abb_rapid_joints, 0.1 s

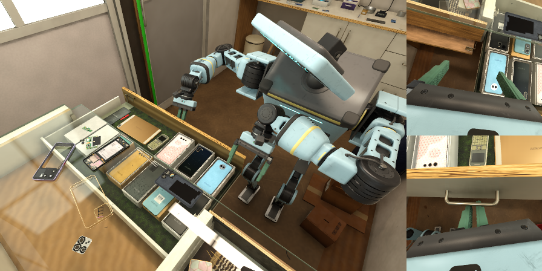R joints 139 130 -114 133 -99 51 -11, 325 -493 27, 58 15 -80, 24 -97 0, 10. L joints 132 3 -87 111 -115 100 105, 461 -61 159, 57 0 -82, 0 -100 0, 110. Torso joints 304. Camera 903 74 793, -55 -40 -73, -61 79 3
T_ROB_R: MoveAbsJ [138.5,130.0,-114.1,133.3,-99.1,51.2,-10.6], vmax, fine, tool0;
T_ROB_R: g_MoveTo 10.2;
T_ROB_L: MoveAbsJ [131.8,3.1,-87.3,110.9,-114.5,100.2,105.1], vmax, fine, tool0;
T_ROB_L: g_MoveTo 110.0;
Set_torso [304.0];

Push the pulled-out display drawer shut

T_ROB_R: MoveAbsJ [140.2,124.8,-116.4,131.7,-103.7,49.1,-3.2], vmax, fine, tool0;
T_ROB_R: g_MoveTo 10.7;
T_ROB_L: MoveAbsJ [131.8,3.1,-87.3,110.8,-114.6,100.1,105.0], vmax, fine, tool0;
